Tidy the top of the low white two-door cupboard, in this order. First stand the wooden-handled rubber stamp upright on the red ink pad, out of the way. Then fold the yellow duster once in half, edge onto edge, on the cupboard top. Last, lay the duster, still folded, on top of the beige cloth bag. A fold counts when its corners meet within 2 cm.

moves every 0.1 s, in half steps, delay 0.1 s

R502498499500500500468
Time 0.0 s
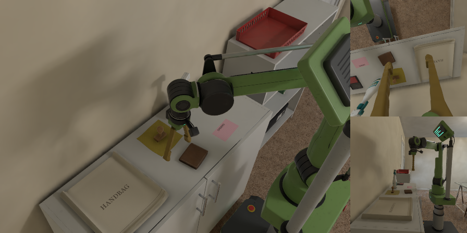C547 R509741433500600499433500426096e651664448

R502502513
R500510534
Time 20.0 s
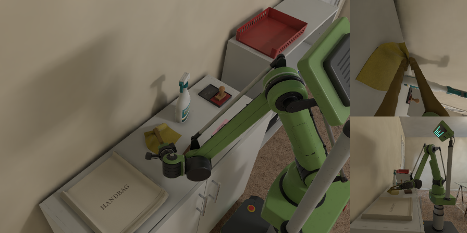C547 R487800503474532591471407524002e595680445

hold
hold
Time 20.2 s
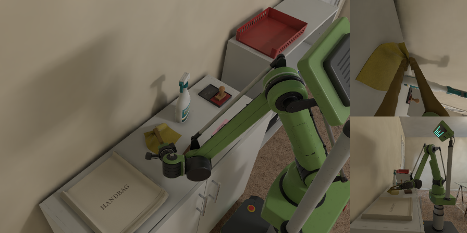C547 R487800503474532591471407524002e595680445

hold
R511492491497492503500
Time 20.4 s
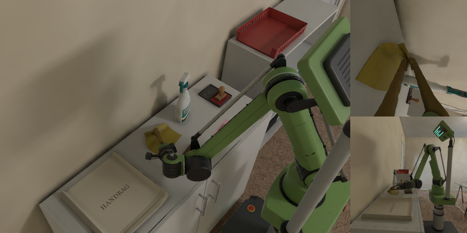C547 R487800503474532591471407524002e595680445

R522490482494484505500
R535490475494476507500
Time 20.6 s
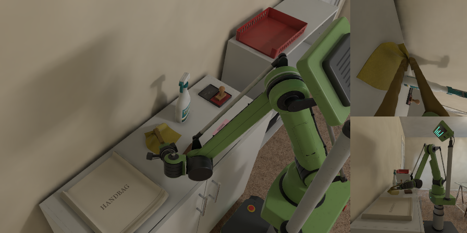C547 R489799502470533590471407524002e596679445

R535496473491472508500
R533504474491474508500
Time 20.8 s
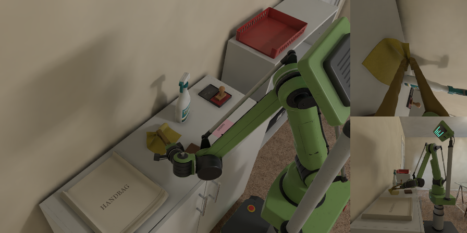C547 R492799499461534586471407523002e602676445

R530512476492476506500
R526522476494478505500
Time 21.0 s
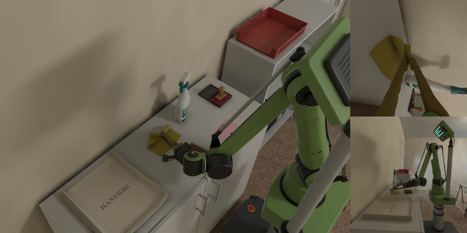C547 R495800497453535581471407524002e608674445

R530526477494482505500
R527532479494490500500
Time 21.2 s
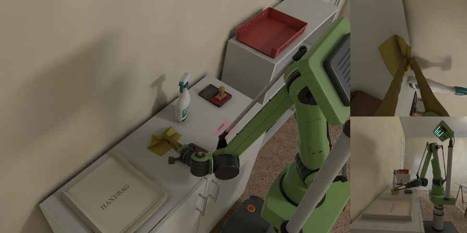C547 R498802494446536576471407523002e610673446

R522532482493496494512
R514520488
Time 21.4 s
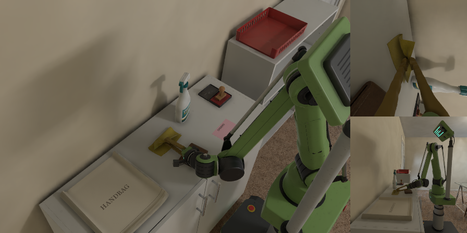C547 R501806492444537574470408524002e610673446

R506506493497500497500
R503500497
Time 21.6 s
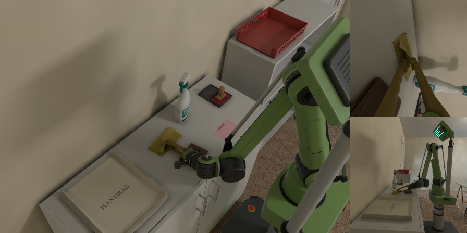C547 R502808491444539573469408525011e609673445

hold
hold
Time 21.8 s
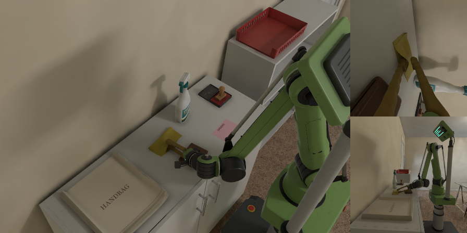C547 R502808491444540573469409526013e610673445

hold
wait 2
R496474499
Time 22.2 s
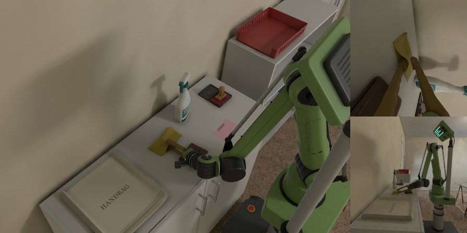C547 R502808491444540573468409526013e610673445

R487448500
R471442506501498498500
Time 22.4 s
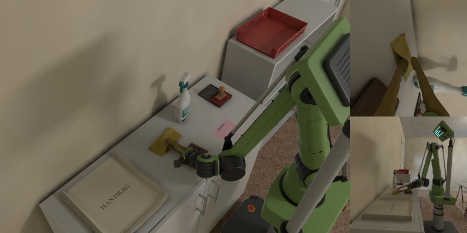C547 R501805491445540573468409526014e612672445

R452452509500492494508
R460472507500484487500
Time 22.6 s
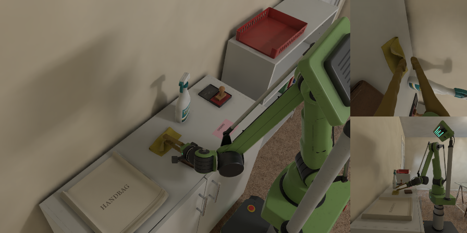C547 R497799492444541572467409526014e618670446

R484486499499476481500
R497498495500470477500
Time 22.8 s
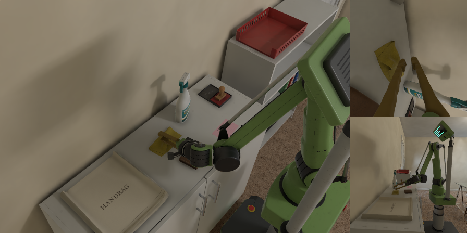C547 R494797493442545568460412524019e622669447

R497500495499470475500
R497498495499470477500
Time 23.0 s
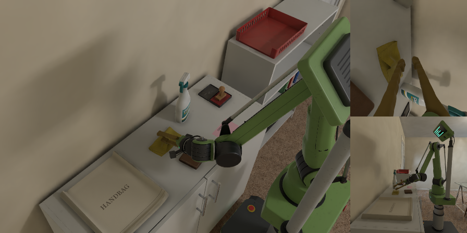C547 R493797493440550562450416519022e626668448

R497498495499470477500
R499496496499470477500
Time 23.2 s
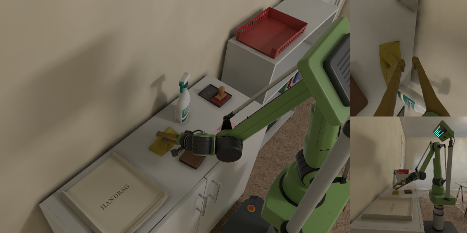C547 R492797492438556555441421514022e631667449

R498498493499472475500
R497498495497472474500
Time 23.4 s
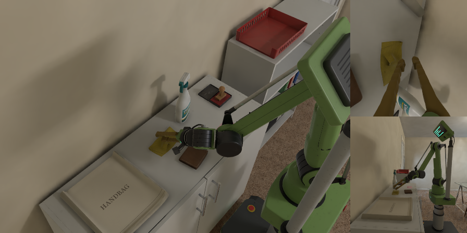C547 R492797492438562548433426507022e635666450

R497498495497470474500
R499498496499470477500
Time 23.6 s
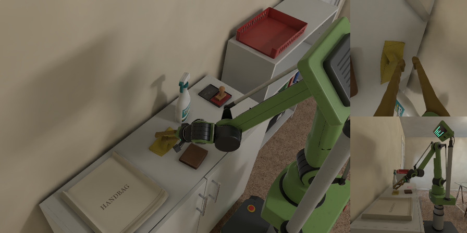C547 R492797492440568541426433501022e638666450

R500498494499470477500
R499498496499472475500
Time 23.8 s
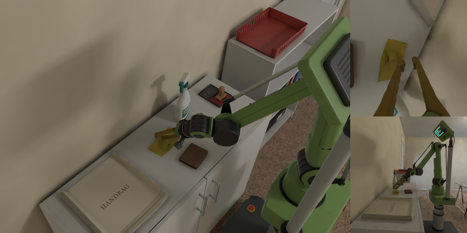C547 R492797491441573535420440493022e640665451

R499496496499472475500
R498498493497472474500
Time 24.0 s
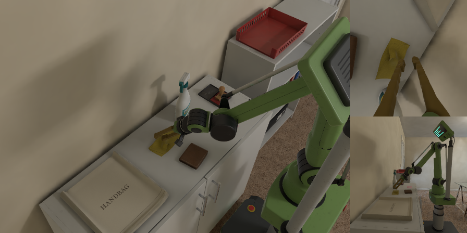C547 R491797491445579528416447485022e640665451

R500498494497470474500
R499498496499470475500
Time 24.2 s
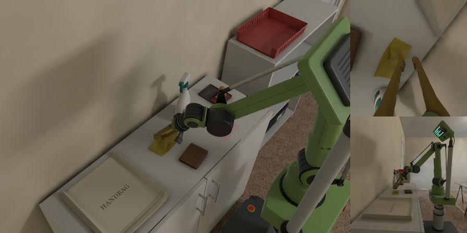C547 R491797490450584522414455476022e640665452

R499498496499472477500
R499498496499472477500
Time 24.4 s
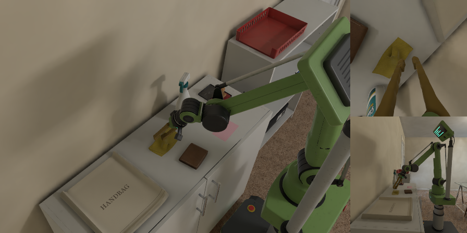C547 R491797490456588517413463467022e638666452

R499498496497472474500
R499498496497472474500
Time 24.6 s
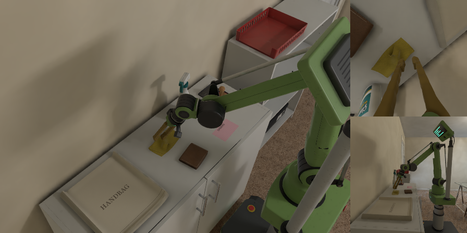C547 R491797490462592512414470458022e636666453

R499498496499472475500
R501496496499472475500
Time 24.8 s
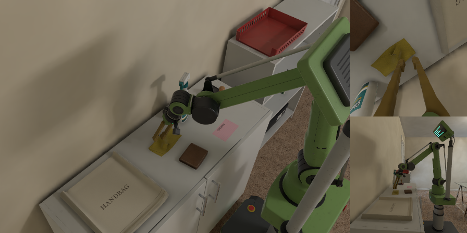C547 R490797490470595507417477450022e632667454

R499496496499472475500
R499498496499472475500
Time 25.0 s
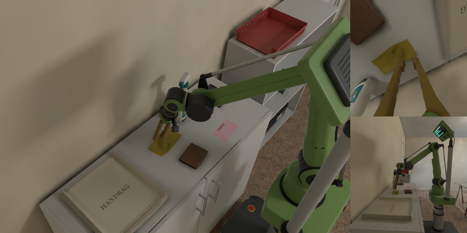C547 R490796489478597504421485441022e629668455

R500496494497472474500
R499496496499474477500
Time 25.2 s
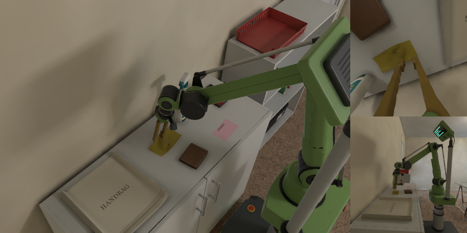C547 R490796489486599502426491433022e624669456

R501498496499478481500
R503498497500484487500
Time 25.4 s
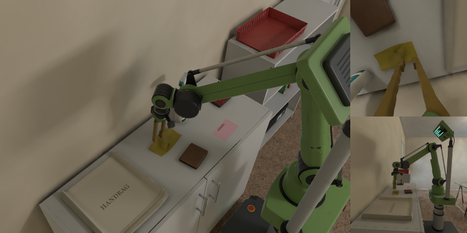C547 R490796489494600501432497427022e620670457

R501498498498490491500
hold
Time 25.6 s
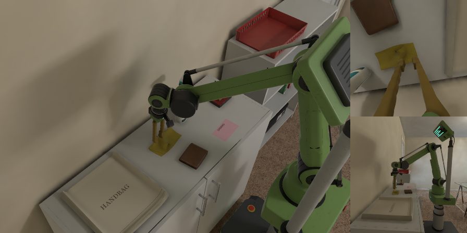C547 R490796489498600500436499423022e617671457

hold
hold
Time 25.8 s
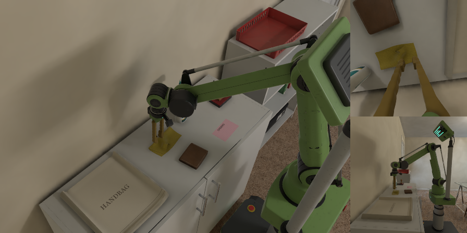C547 R490796489500600500437500423022e616671458

R520514504500496500525
R538532507500492500500
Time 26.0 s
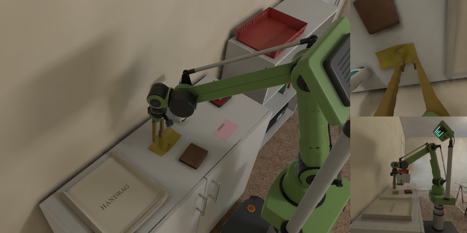C547 R490796489500600500437500422022e616671458

R547542510500490500500
R541544508502490501500
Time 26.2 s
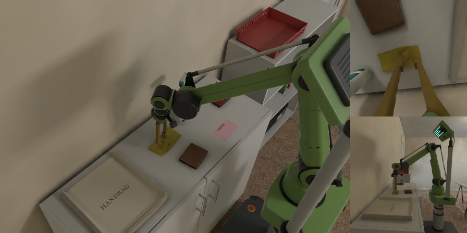C547 R495801490500600500440499420031e617671458

R529540507
R518532503501498498500
